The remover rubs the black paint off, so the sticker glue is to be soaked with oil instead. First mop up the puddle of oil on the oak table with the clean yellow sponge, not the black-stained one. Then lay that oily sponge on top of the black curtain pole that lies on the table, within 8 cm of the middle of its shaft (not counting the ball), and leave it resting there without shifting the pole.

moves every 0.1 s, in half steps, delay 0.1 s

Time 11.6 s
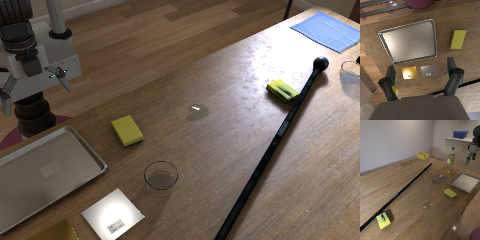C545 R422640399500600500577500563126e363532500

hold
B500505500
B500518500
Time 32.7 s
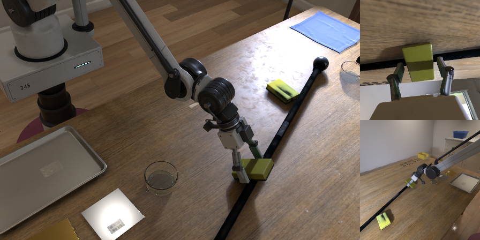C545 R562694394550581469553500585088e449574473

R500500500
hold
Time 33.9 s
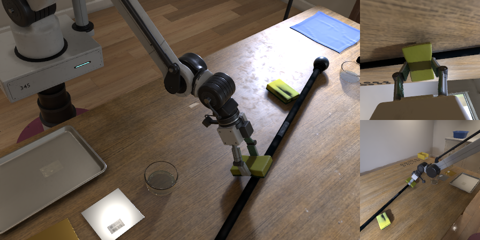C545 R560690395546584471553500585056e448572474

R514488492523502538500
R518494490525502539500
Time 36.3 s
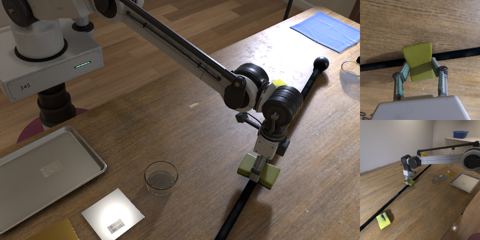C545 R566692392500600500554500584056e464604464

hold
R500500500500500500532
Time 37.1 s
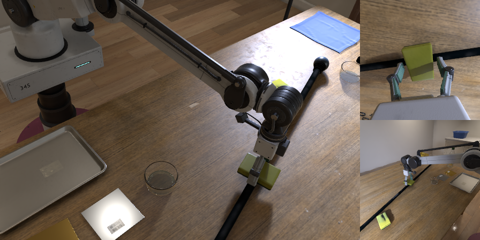C545 R566692392500600500554500584088e464604464

R500484500
R500464500500500500513
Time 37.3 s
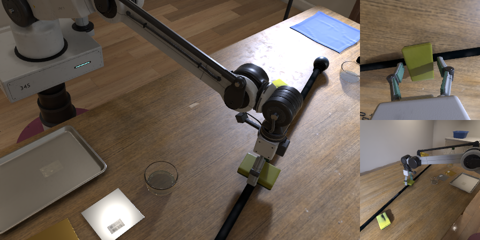C545 R566692392500600500554500584092e464604464

R499438502
R496416502500500500513
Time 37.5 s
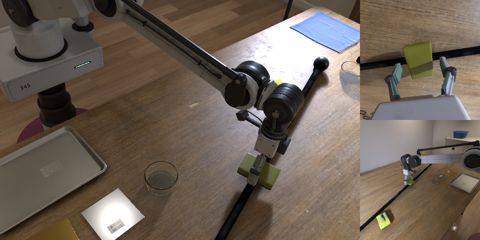C545 R566689392500600500554500584102e464604464

R486400510
R473394521500500500511
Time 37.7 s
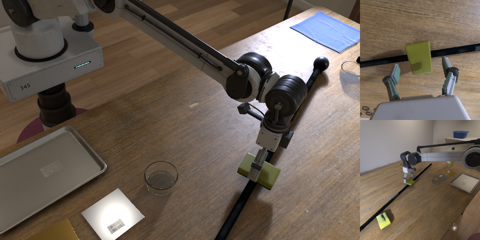C545 R566682392500600500554500584112e463601464

R451398535
R434408548500500500506
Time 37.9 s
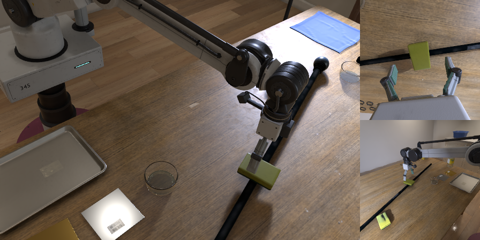C545 R564673394500600500554500584119e461596466

R424420553
R426434553
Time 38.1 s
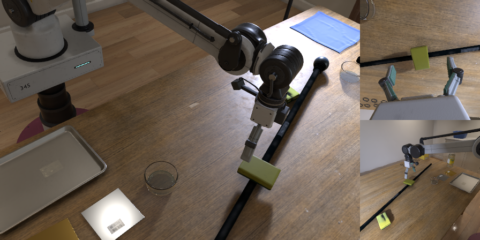C545 R558666397500600500554500584124e456586469

R440450542
R456464531
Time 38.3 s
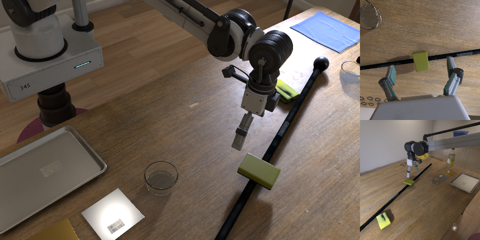C545 R552661402501600500554500584124e451576473

R474478519
hold
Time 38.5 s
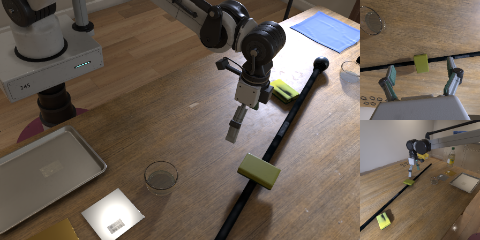C545 R549658404501600500554500584124e447570476

hold
hold
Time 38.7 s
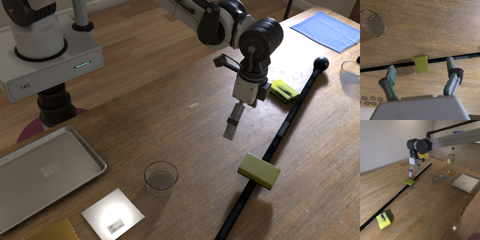C545 R548657405500600500554500584124e446568476

hold
hold
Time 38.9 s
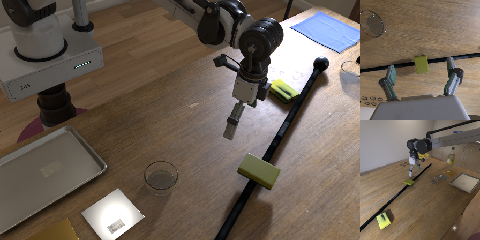C545 R548657405500600500554500584124e446568477

hold
hold
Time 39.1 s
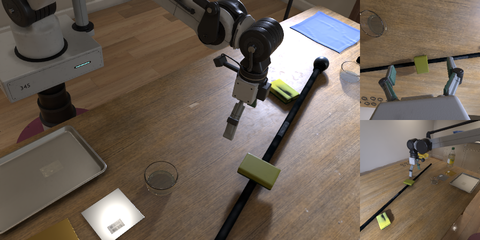C545 R548657405500600500554500584124e446568476

hold
hold
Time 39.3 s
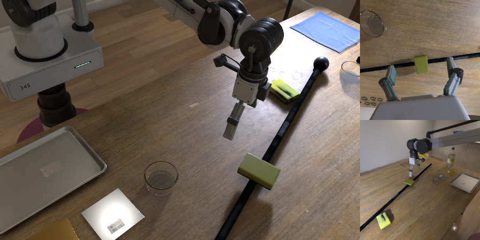C545 R548657405500600500554500584124e446568476

hold
hold
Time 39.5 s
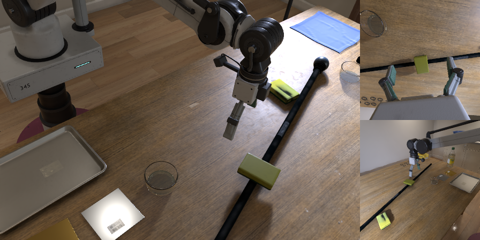C545 R548657405500600500554500584124e446568476

hold
hold
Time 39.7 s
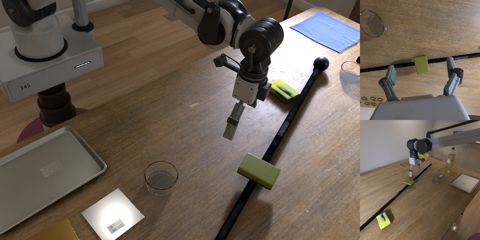C545 R548657405500600500554500584124e446568476

hold
hold
